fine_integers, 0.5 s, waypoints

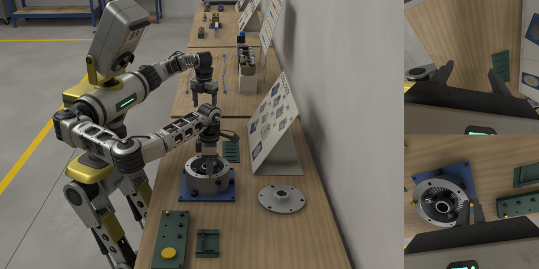R 460 -31 128, 0 0 -100, 44 -90 0, 10. L 234 358 154, 0 0 -100, 100 -7 0, 80. Base. Camera 1008 -1063 912, -43 76 -48, 88 48 -2
45978,-3118,12796,30604,7078,-77,1035,23378,35806,15392,-22919,-21459,-23,8007,0,0,0

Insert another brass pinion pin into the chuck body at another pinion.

46811,366,13582,30654,6962,42,35,23382,35814,15417,-22988,-21517,55,8007,-1,0,-8
